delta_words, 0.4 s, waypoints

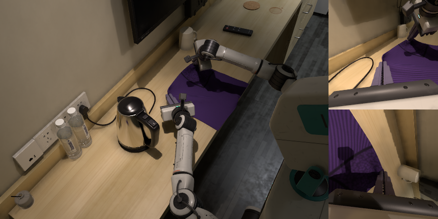R 98 947 1135, -17 77 62, -18 -64 74, 3. L -31 950 908, -24 37 90, 97 5 24, 4. Camera 1739, -4 75 66, 100 5 0

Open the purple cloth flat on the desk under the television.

R left 11 down 4 away 8 open 2 L left 13 down 5 away 7 tipaway 2 ccw 1 tipleft 1 close 3
